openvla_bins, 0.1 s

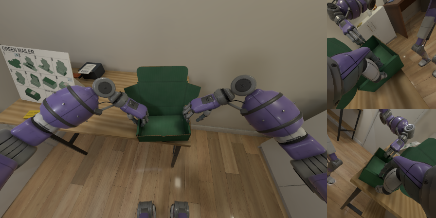R 135 47 494, -14 61 78, -99 -7 -13, 30, tips 15 24 124, 21 69 125, 4 69 125, -12 70 122. L -109 68 518, 0 61 79, -99 -13 11, 3, tips 18 -35 124, 22 -53 125, 8 -51 124, -12 -48 120. Base. Head 0 52. Camera 1307, 0 -62 -79

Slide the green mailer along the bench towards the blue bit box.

128 129 130 128 128 128 81 128 128 128 128 128 128 128 128 128 128 128 128 128 128 128 128 128 128 0 128 128 128 128 128 128 128 128 128 128 128 128 128 128 128 128 128
